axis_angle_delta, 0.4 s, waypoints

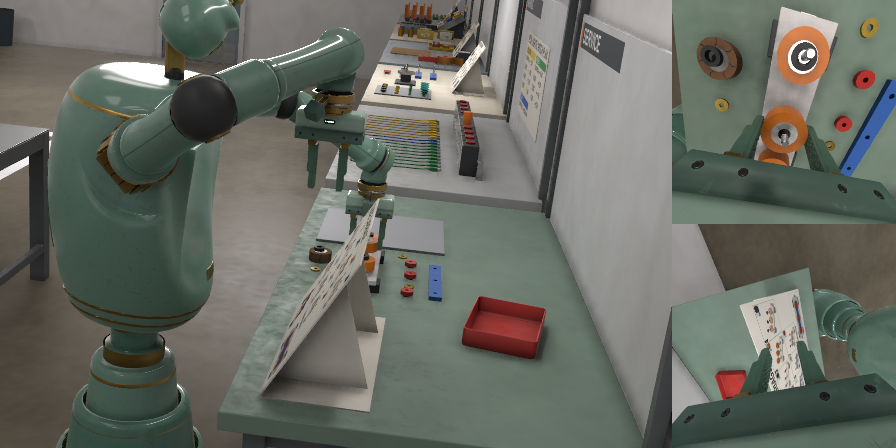R 384 -238 378, 0 1 -100, -100 4 0, 36. L 450 379 77, 0 0 -100, 100 -2 0, 55. Base. Camera 489 -1731 769, -5 95 -30, 99 8 9

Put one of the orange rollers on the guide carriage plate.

right position: 0.0 0.0 0.0
left position: 0.0 0.0 -1.1; rotation: -0.22 0.89 -0.40 0.1; gripper: 4.2
base: 0.0 0.0 0.0
